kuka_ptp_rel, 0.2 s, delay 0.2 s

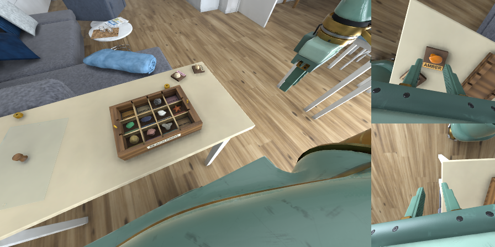R joints 99 100 -64 133 154 -133 -107, 321 -415 979, 0 0 -100, -19 98 0, 35. L joints 109 88 -99 56 -120 105 -143, 377 727 865, 0 0 -100, 98 20 0, 44. Torso joints 213. Base. Camera 184 -27 1229, 46 -20 -86, -40 -92 0

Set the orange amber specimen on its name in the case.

R: PTP_REL {A1 0.06, A2 0.17, A3 -0.02, A4 0.07, A5 0.00, A6 0.06, A7 -0.13}
L: PTP_REL {A1 -2.72, A2 -0.82, A3 -0.73, A4 -1.27, A5 3.82, A6 -3.73, A7 0.62}
